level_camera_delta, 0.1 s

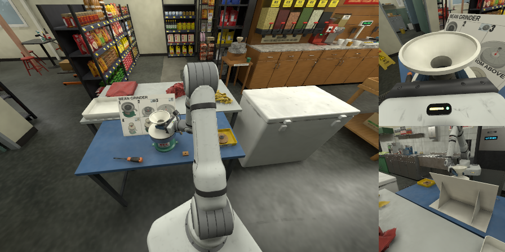R -187 560 617, -89 25 38, 39 0 92, 53. Camera 1558, 0 68 73, 100 0 0

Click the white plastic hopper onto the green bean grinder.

R500501500500500500490
